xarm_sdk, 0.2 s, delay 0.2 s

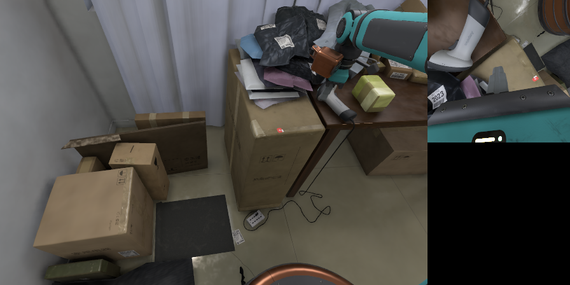R 738 -116 847, 0 0 -100, -93 38 0, 0. Camera 181 295 1335, 61 -3 -79, -6 -100 -1
arm.set_servo_cartesian([737.5, -115.5, 846.7, -179.9, 0.0, -112.1])
arm.set_gripper_position(0)

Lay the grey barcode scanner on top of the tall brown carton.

arm.set_servo_cartesian([745.2, -136.0, 847.9, -179.9, -0.1, -122.9])
arm.set_gripper_position(515)
